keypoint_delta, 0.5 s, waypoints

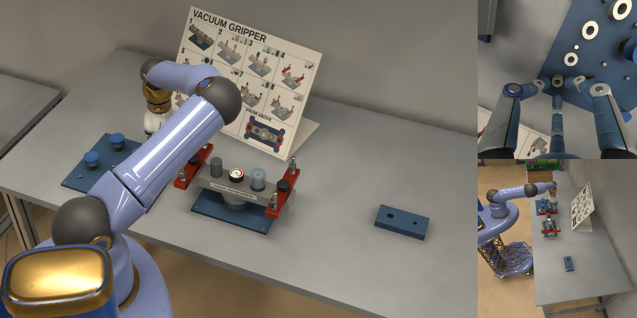R -184 1098 1200, 1 100 0, -91 1 41, 27, tips 0 -22 147, 19 11 146, -19 10 147. Base. Camera 1145, 1 68 73, 100 -1 0

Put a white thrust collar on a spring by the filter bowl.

R501522500503501499495501503t500500500i500500500m500500500
